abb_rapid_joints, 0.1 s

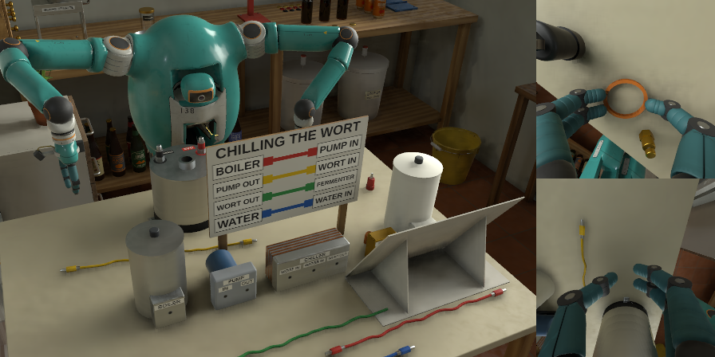R joints 79 99 -79 105 -78 77 18, 391 -454 973, 0 0 -100, -100 -9 0, 21, tips 0 -20 146, 12 19 147, -12 18 146. L joints 66 86 -96 130 -115 56 24, 281 326 785, 0 0 -100, 74 -67 0, 48, tips 0 34 133, 12 -32 133, -12 -32 132. Torso joints 484. Base. Camera 1815 -509 1877, -76 35 -55, 40 91 2
T_ROB_R: MoveAbsJ [79.5,99.1,-78.8,105.1,-78.2,77.2,17.6], vmax, fine, tool0;
T_ROB_R: g_MoveTo 21.1;
T_ROB_R: Set_thumb [0.0,-19.9,145.5];
T_ROB_R: Set_index [11.5,18.5,147.0];
T_ROB_R: Set_middle [-11.5,18.1,146.2];
T_ROB_L: MoveAbsJ [66.3,85.6,-95.9,129.5,-115.1,55.8,23.9], vmax, fine, tool0;
T_ROB_L: g_MoveTo 48.4;
T_ROB_L: Set_thumb [0.0,33.6,132.5];
T_ROB_L: Set_index [11.5,-32.0,132.6];
T_ROB_L: Set_middle [-11.5,-31.8,132.4];
Set_torso [483.9];
Set_base [0.0,0.0,0.0];

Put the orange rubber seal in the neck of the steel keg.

T_ROB_R: g_MoveTo 21.2;
T_ROB_R: Set_thumb [0.0,-20.1,145.5];
T_ROB_R: Set_index [11.5,18.6,146.9];
T_ROB_R: Set_middle [-11.5,18.2,146.2];
T_ROB_L: MoveAbsJ [67.2,86.7,-95.3,130.6,-113.8,56.6,23.7], vmax, fine, tool0;
T_ROB_L: g_MoveTo 33.4;
T_ROB_L: Set_thumb [0.0,30.6,131.9];
T_ROB_L: Set_index [11.5,-30.3,132.0];
T_ROB_L: Set_middle [-11.5,-30.2,132.0];
